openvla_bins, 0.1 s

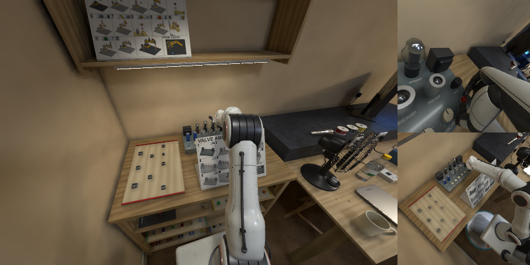R 230 58 1028, 0 79 61, 79 -37 48, 8, tips 24 44 154, 25 86 156, 9 62 96, -15 59 85, -31 57 77. Base. Camera 1545, 0 -79 -61

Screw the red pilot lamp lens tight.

128 128 128 128 128 129 0 128 128 128 128 128 128 128 128 128 128 128 128 128 128 128 128 128 128
